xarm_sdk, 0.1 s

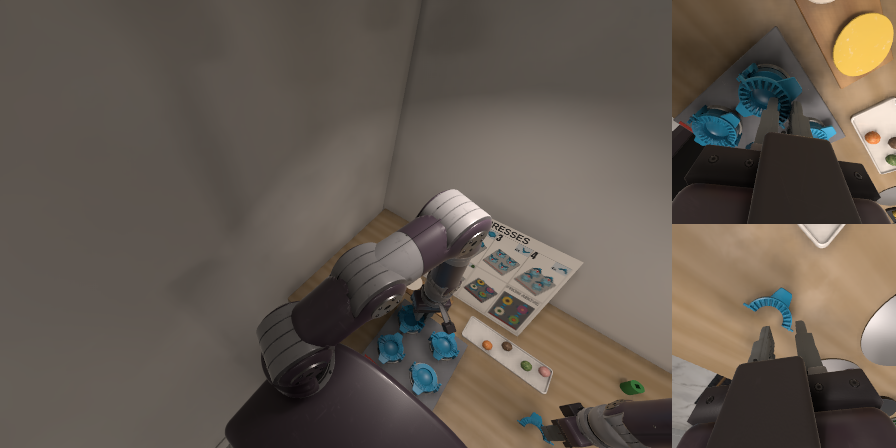R 378 -341 58, 0 0 -100, 74 -67 -1, 30. L 417 52 81, 0 0 -100, 66 -75 0, 17. Base. Camera 3 49 880, 50 42 -76, 65 -76 0
right.set_servo_cartesian([378.1, -340.9, 57.6, -179.7, 0.0, 48.0])
right.set_gripper_position(270)
left.set_servo_cartesian([416.8, 52.4, 81.3, 180.0, 0.1, 41.4])
left.set_gripper_position(153)
base.move(0.0, 0.0, 0.0)

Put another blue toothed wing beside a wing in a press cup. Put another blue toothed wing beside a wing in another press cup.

right.set_servo_cartesian([378.3, -341.0, 50.5, -179.7, 0.0, 48.0])
left.set_servo_cartesian([417.7, 51.5, 77.6, 180.1, 0.1, 42.4])
left.set_gripper_position(71)
base.move(0.0, 0.3, 0.0)
